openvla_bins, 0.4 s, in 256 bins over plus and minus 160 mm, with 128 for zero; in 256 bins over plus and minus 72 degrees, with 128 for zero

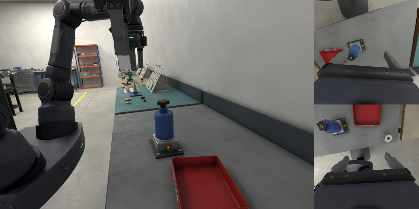R -74 -119 367, 6 96 28, 11 27 -96, 110. L -81 -160 704, 5 96 28, 13 -28 95, 110. Base. Camera 1205, -6 -96 -28

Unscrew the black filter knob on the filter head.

128 128 128 128 128 128 255 139 133 117 130 156 136 246 128 128 128
